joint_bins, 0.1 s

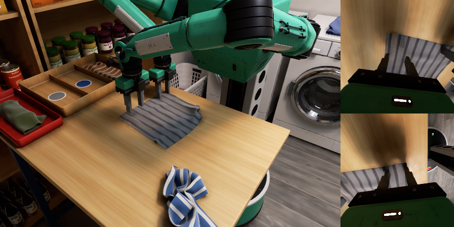R joints 121 30 -130 144 -92 55 15, 321 -139 14, -1 0 -100, -100 -1 1, 42. L joints 110 2 -112 94 110 -68 -4, 503 -103 57, 1 0 -100, -100 -2 -1, 45. Torso joints 553. Base. Camera 968 486 551, -60 -55 -58, -67 74 -1

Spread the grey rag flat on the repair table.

128 128 128 128 127 128 128 97 132 135 128 140 128 130 134 105 129 128 128 128
